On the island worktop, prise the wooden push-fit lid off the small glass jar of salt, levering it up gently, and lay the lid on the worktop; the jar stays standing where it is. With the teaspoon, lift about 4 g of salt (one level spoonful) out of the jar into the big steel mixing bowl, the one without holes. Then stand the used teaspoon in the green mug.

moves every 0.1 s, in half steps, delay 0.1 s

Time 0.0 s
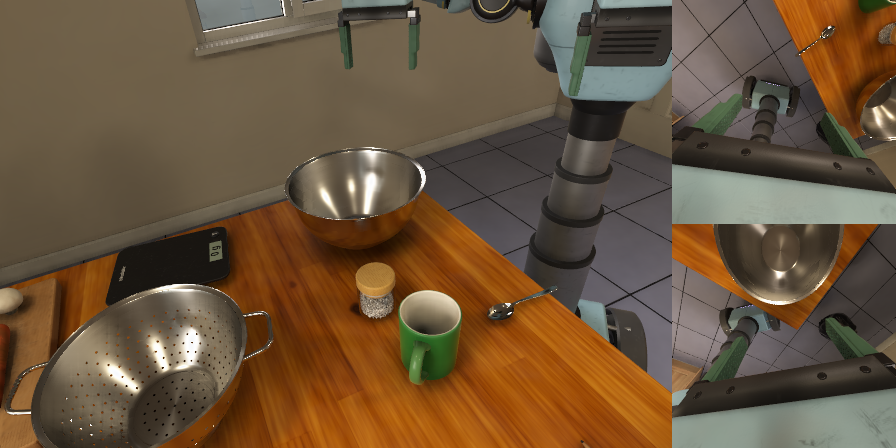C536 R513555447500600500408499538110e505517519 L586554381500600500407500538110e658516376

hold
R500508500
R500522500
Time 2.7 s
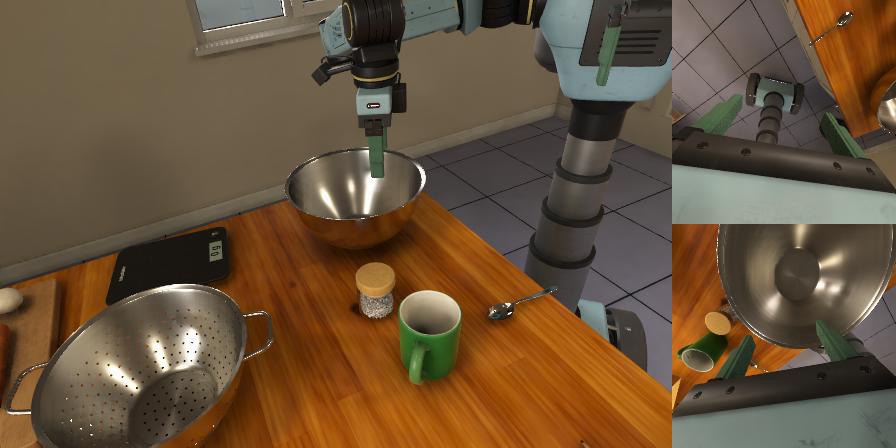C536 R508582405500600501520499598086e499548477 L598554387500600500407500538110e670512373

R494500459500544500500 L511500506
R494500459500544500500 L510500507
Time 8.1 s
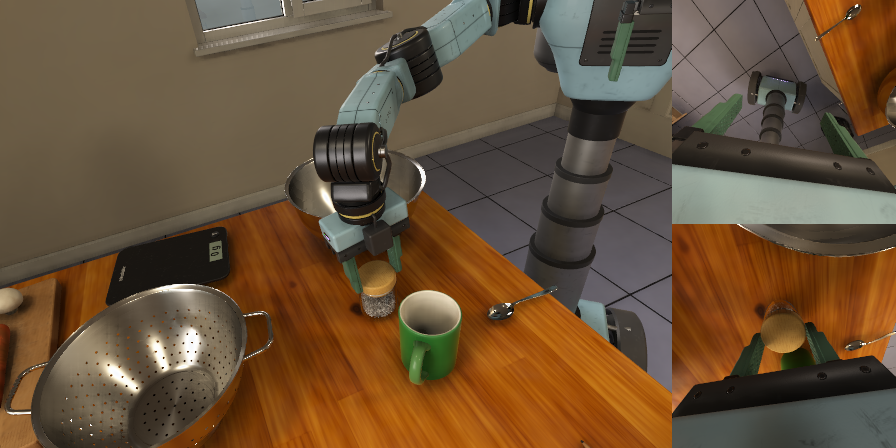C536 R502610367512599505589487543058e525552433 L603554390500600500407500538110e674512372

R502492499504500494500
R500486500
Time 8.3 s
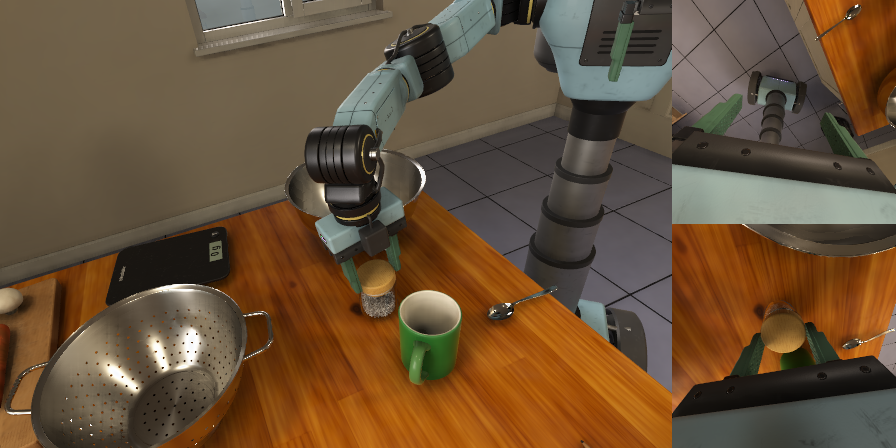C536 R502610367515599507589483543058e528550430 L603554390500600500407500538110e674512372

R498480501499500503500
R498476501496500506500
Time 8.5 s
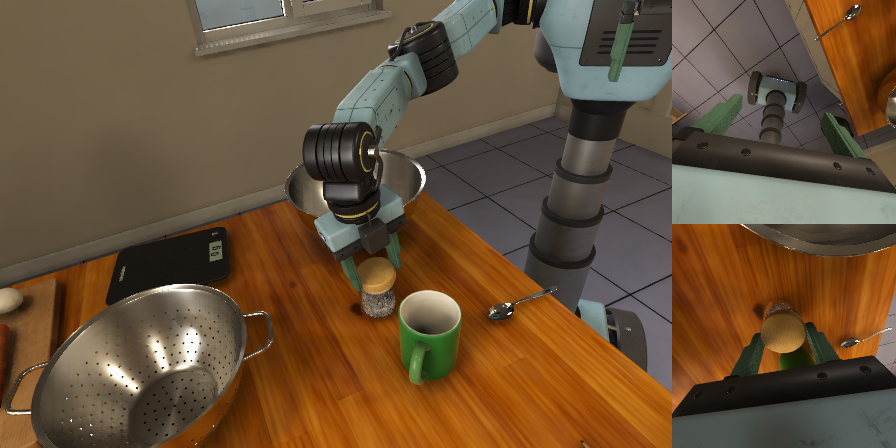C536 R502609367516598508589483543058e530549428 L603554390500600500407500538110e674512372

R498476501495500509500
R502478499494502511500
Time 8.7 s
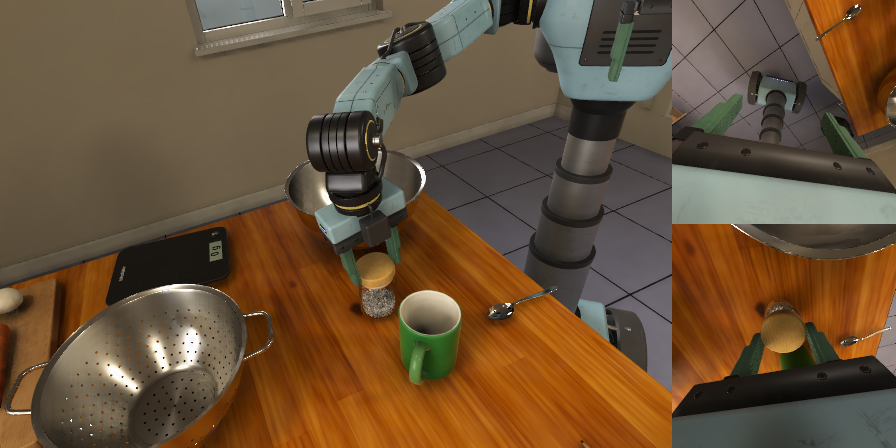C536 R502606367513599506589485543058e526550432 L603554390500600500407500538110e674512372

R516488506496510511500
R533498513497518508500
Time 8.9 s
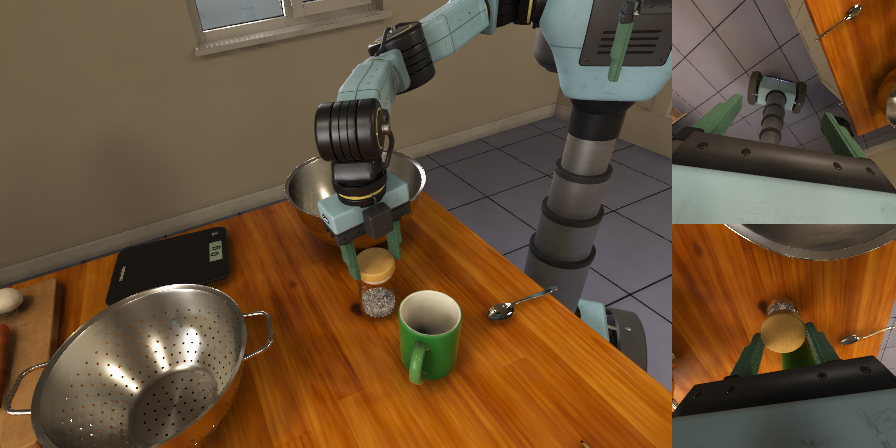C536 R502604367509600504590490543058e522550435 L603554390500600500407500538110e674512372

R553504519497530508500
R568508523497538508500
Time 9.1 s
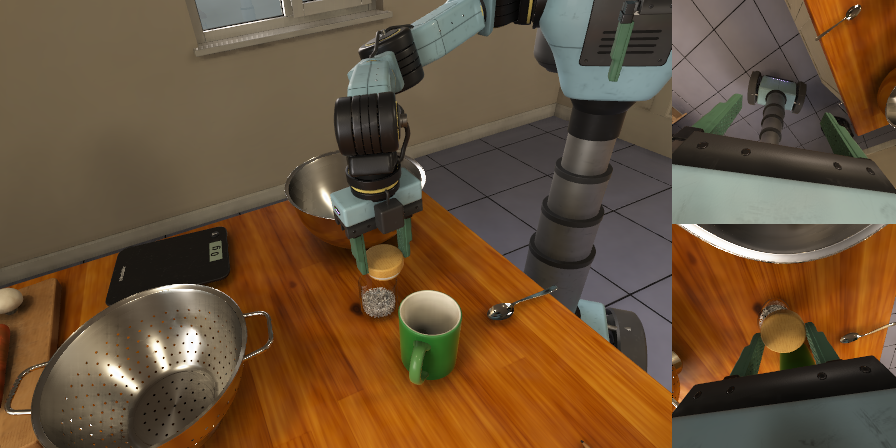C536 R506603369505600502594495534058e518552440 L603554390500600500407500538110e674512372

R571530524496538506500
R566554524499534503500
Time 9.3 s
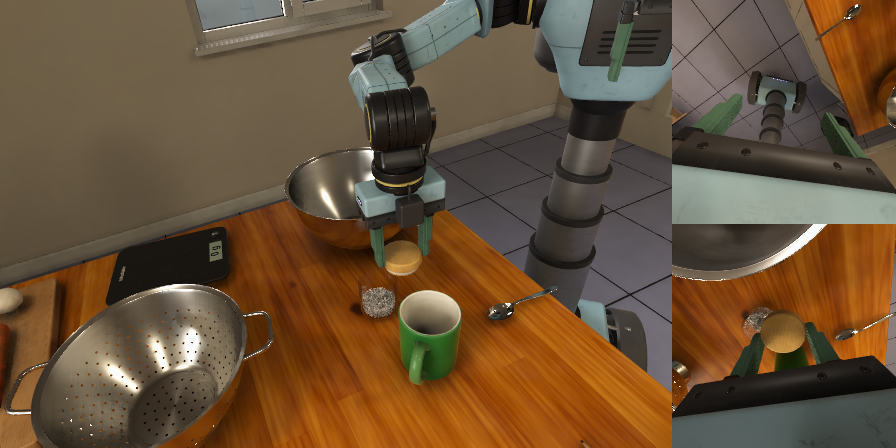C536 R514605372501600500598499520058e515555444 L603554390500600500407500538110e674512372

R555570519500530500500
R542570514500524500500
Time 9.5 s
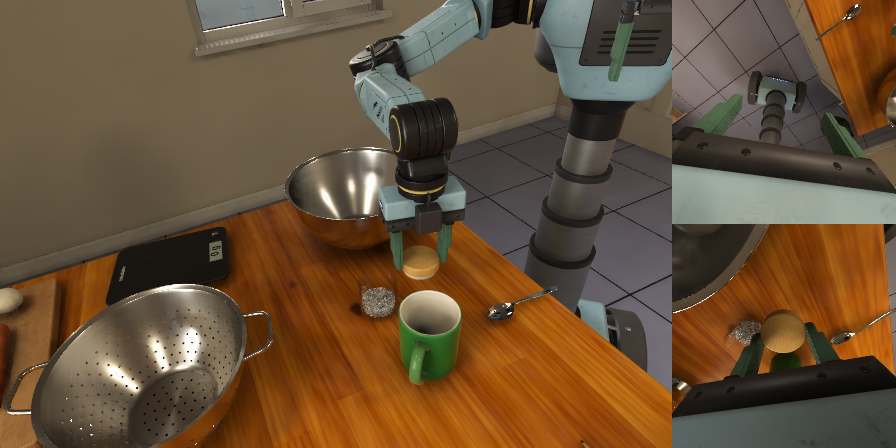C536 R521611374500600500600500508058e514559448 L603554390500600500407500538110e674512372

R524558509500514500500
R510540502
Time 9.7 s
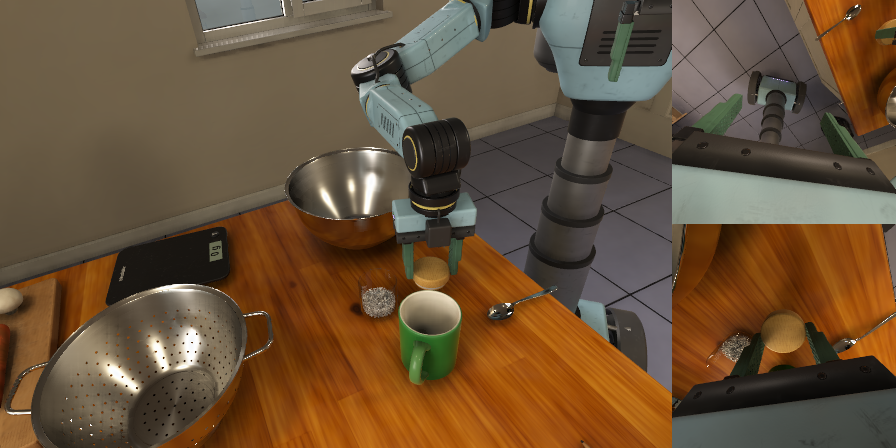C536 R524617375500600500600500501058e514563449 L603554390500600500407500538110e674512372

R503522501
R500510500
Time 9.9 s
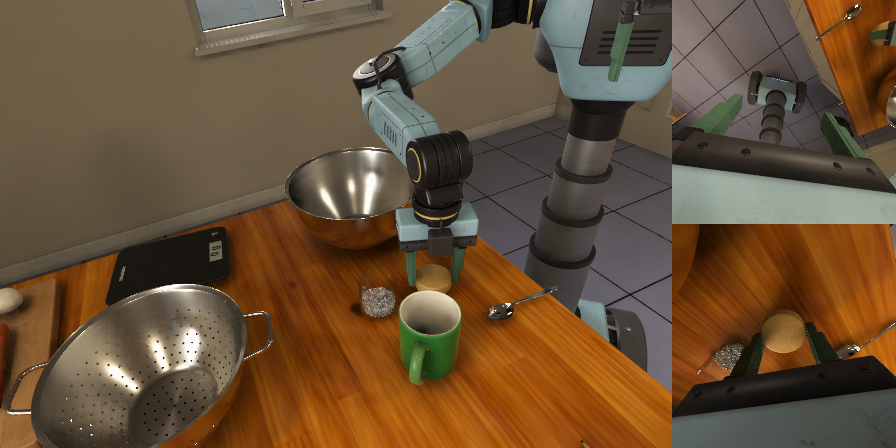C536 R525622375500600500600500499058e515565449 L603554390500600500407500538110e674512372

R500504500
hold
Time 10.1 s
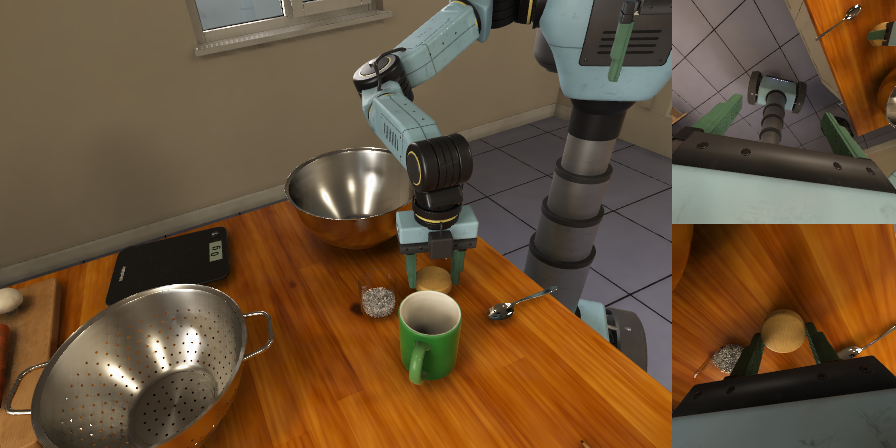C536 R525623375500600500600500499058e515566449 L603554390500600500407500538110e674512372

hold
R500500500500500500519
hold
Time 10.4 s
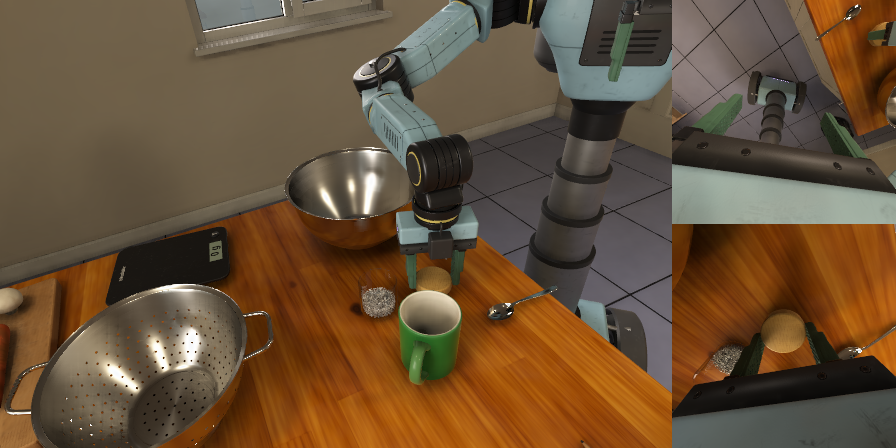C536 R525623375500600500600500499058e515566449 L603554390500600500407500538110e674512372

hold
hold
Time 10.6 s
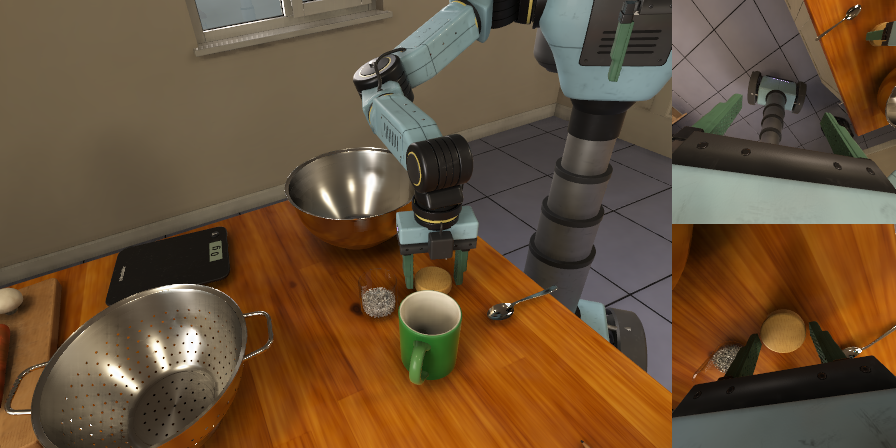C536 R525623375500600500600500499068e515566449 L603554390500600500407500538110e674512372

R500498500500500500493
R500486500
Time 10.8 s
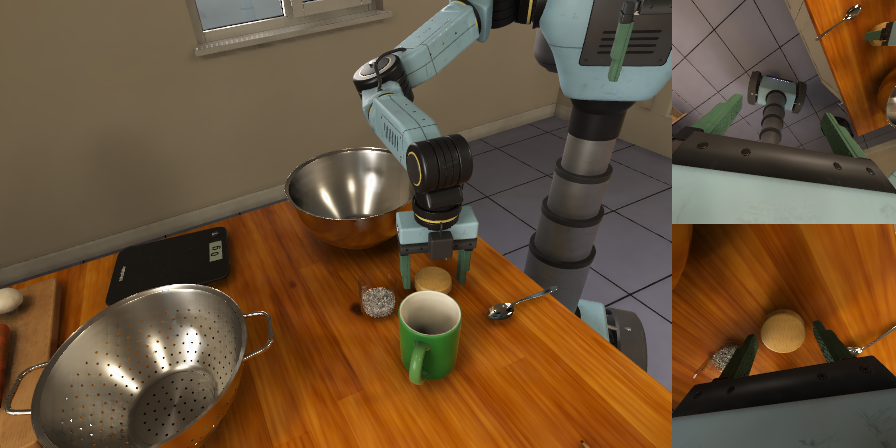C536 R525623375500600500600500499077e515566449 L603554390500600500407500538110e674512372

R502470499500502500468
R514452496498512501500
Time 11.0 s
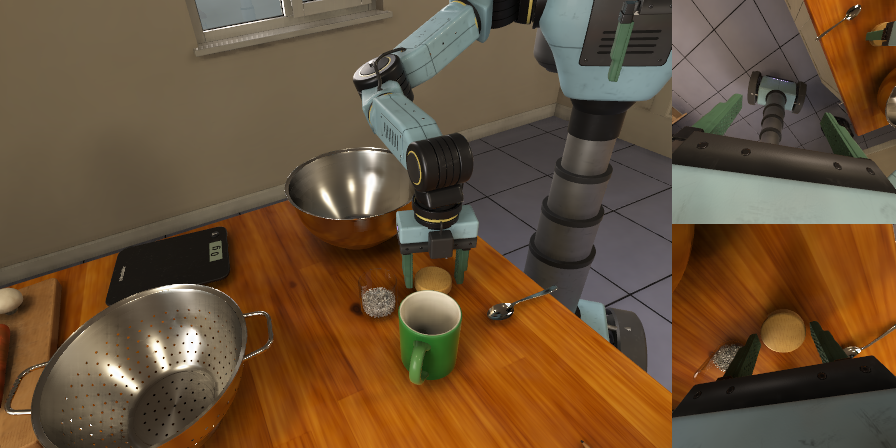C536 R525622376500600500600500499070e515565449 L603554390500600500407500538110e674512372

R526442495496522502472
R540444490496532502500
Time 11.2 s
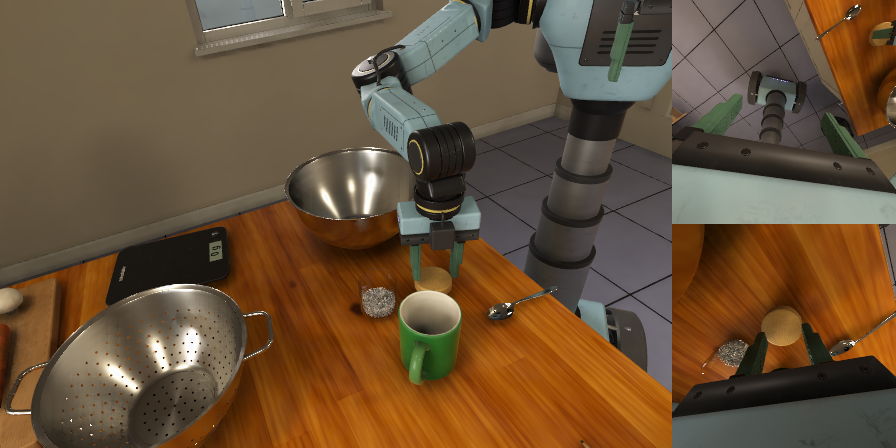C536 R526617375500600499600500496041e514563449 L603554390500600500407500538110e674512372

R548454489495542503500
R550470488494546505500
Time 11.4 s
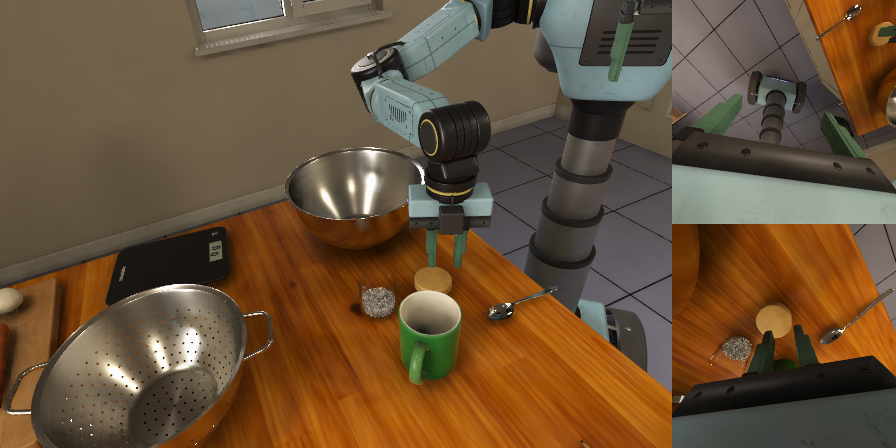C536 R530611374499600498599501484028e514562448 L603554390500600500407500538110e674512372

R546484490495546504500
R543494489495546503500
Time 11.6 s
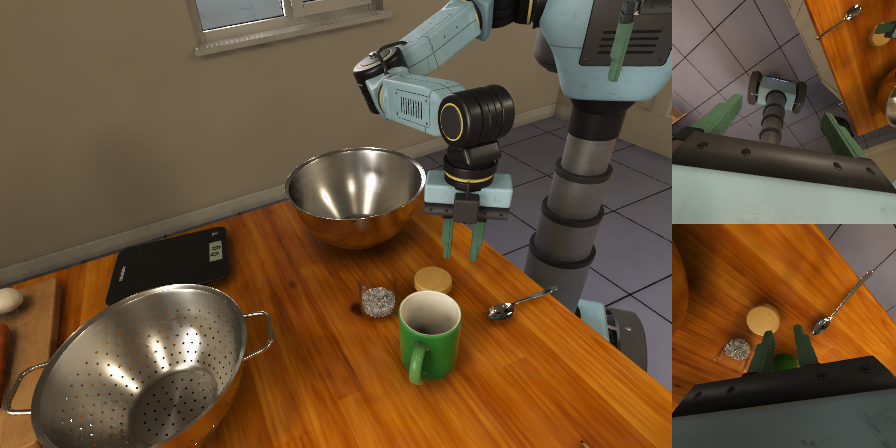C536 R535607373496600496595502468028e516561446 L603554390500600500407500538110e674512372

R543498489493546503500
R542500491493546503500
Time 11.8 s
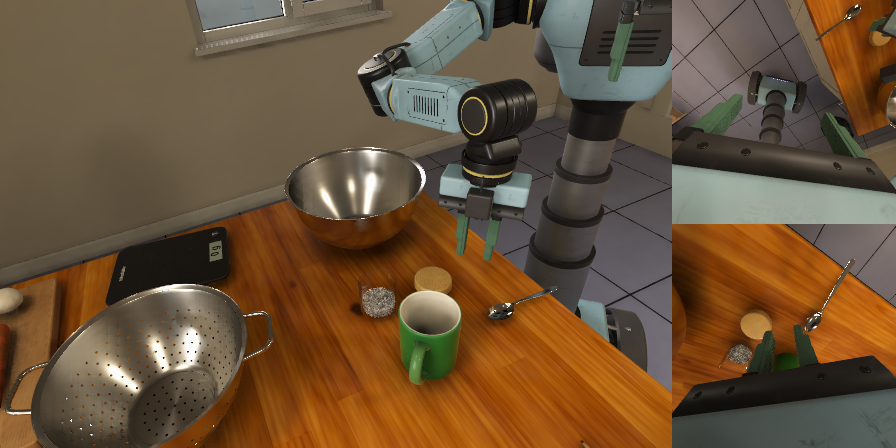C536 R540607372494600495588502452028e518562444 L603554390500600500407500538110e674512372

R542500491495546504500
R544504491495544504500
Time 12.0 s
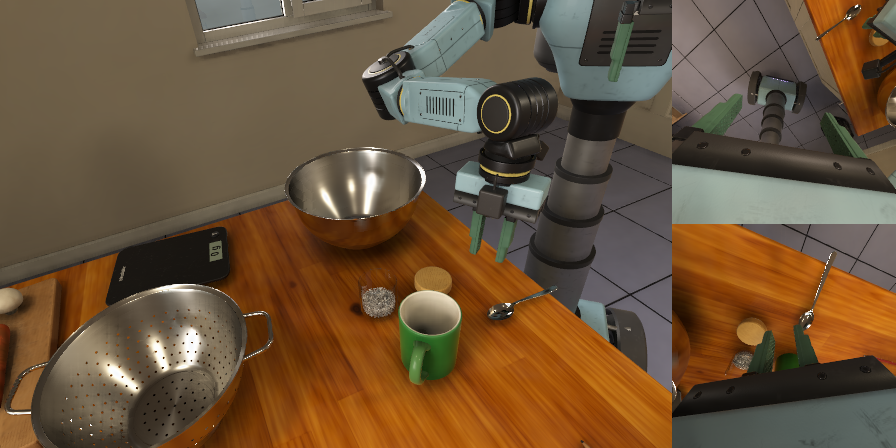C536 R544606371492599493581502441028e520563442 L603554390500600500407500538110e674512372

R546510490495542503500
R550528490495540503500
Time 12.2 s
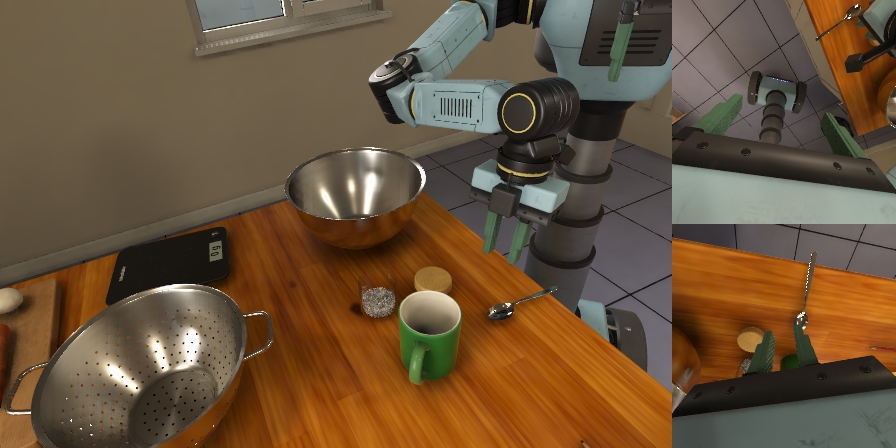C536 R549607370489599493567502425028e523564439 L603554390500600500407500538110e674512372

R554546488495534503500
R549558491496524502500
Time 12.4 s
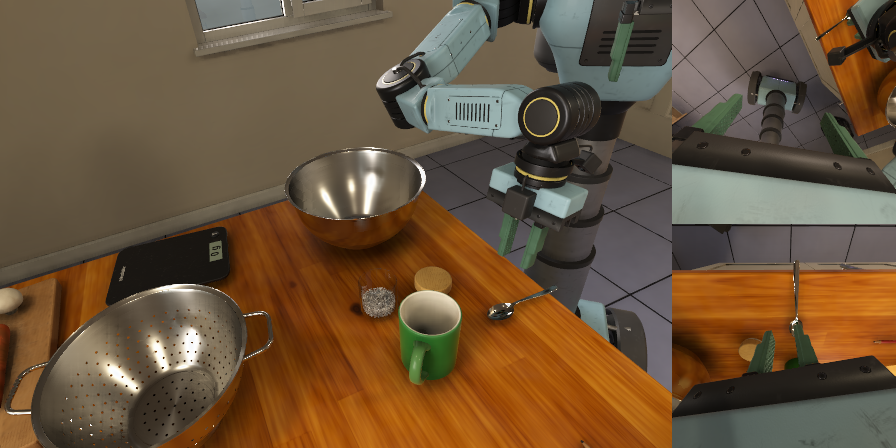C536 R555609368487599493555501416028e526567437 L603554390500600500407500538110e674512372

R536554492496516502500
R521540497
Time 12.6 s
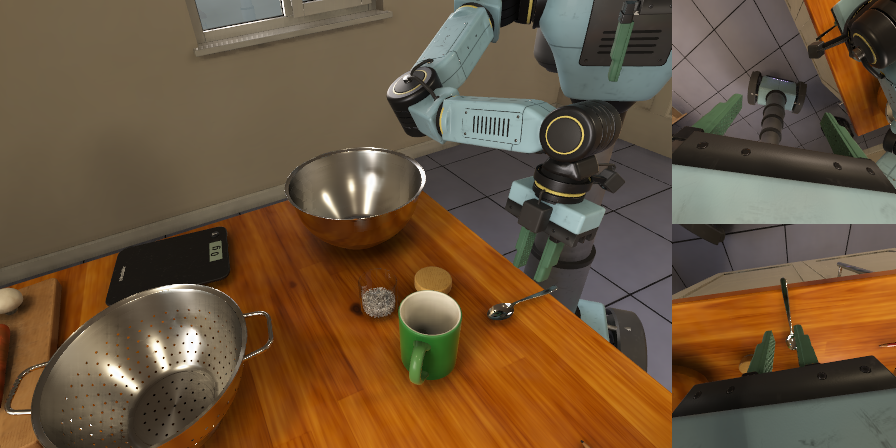C536 R559614368485599493548501412028e530570435 L603554390500600500407500538110e674512372

R506524499
R500512500
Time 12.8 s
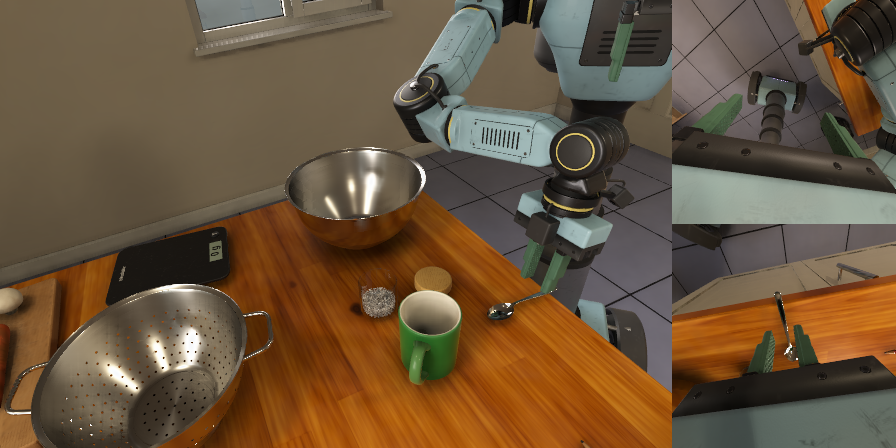C536 R563620367484598492543500410028e533572434 L603554390500600500407500538110e674512372

hold
hold
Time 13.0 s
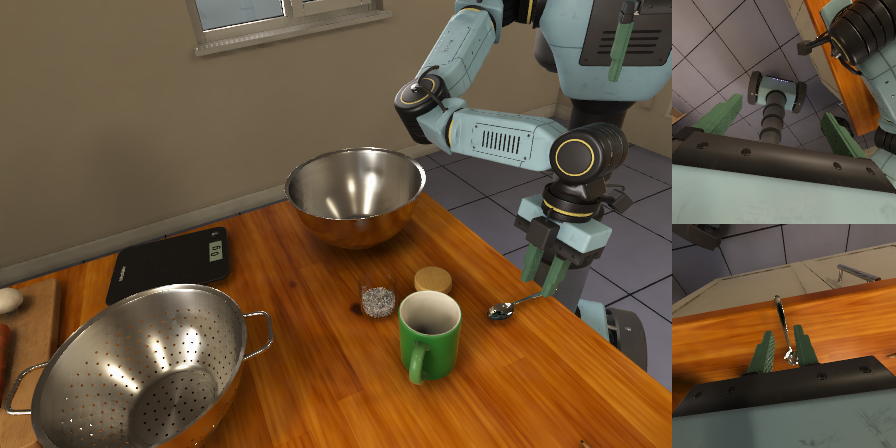C536 R563622367484598492543500410028e533573434 L603554390500600500407500538110e674512372

hold
R500502500500502500500
R499506498
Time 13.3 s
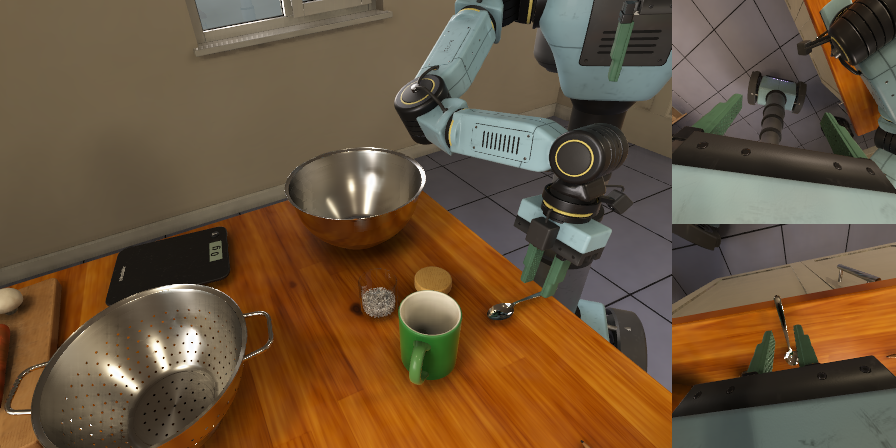C536 R563622367484598492543500410028e533573434 L603554390500600500407500538110e674512372

R499510498500502500500
R499512498500502500500
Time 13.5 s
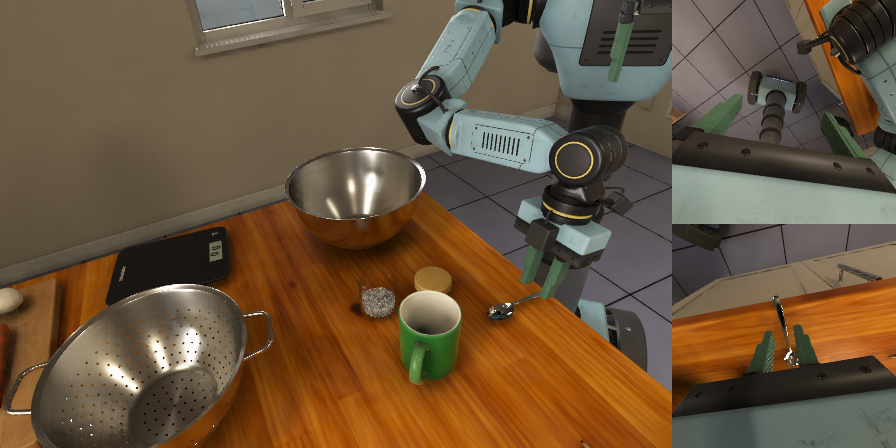C536 R563623367484598492542500409028e533573434 L603554390500600500407500538110e674512372

R500512500
R500512500
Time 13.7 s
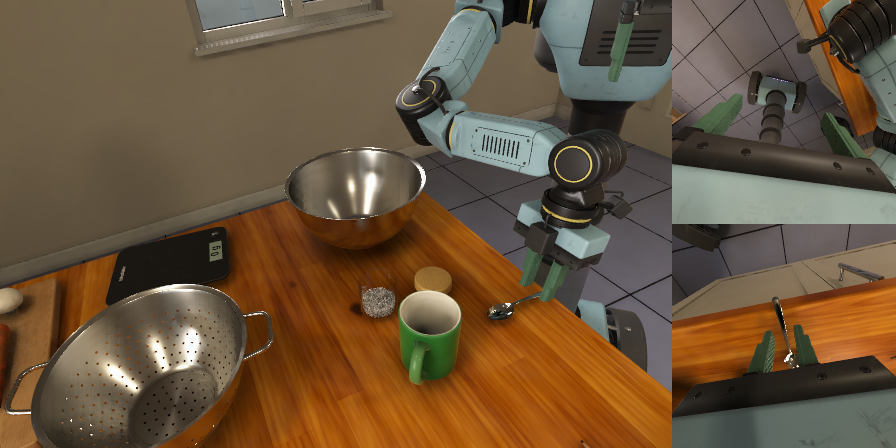C536 R563624366484598493542500409028e533574434 L603554390500600500407500538110e674512372

R500510500
R500510500
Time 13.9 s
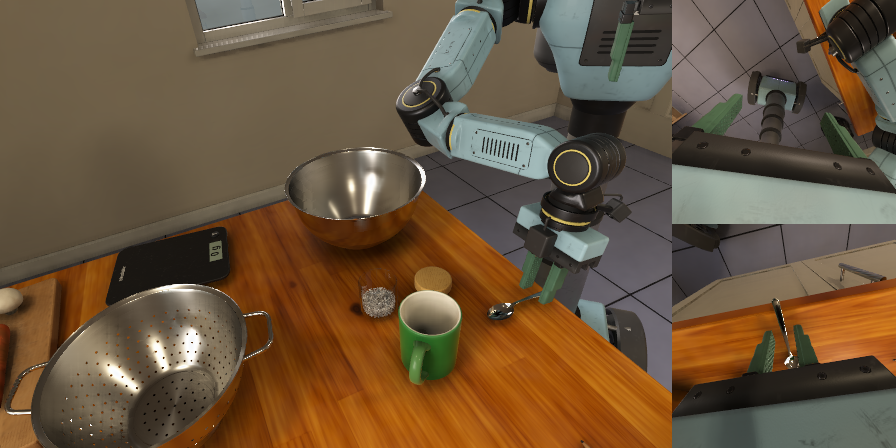C536 R562625366484598493542500409028e534574435 L603554390500600500407500538110e674512372

R500510500
R500510500
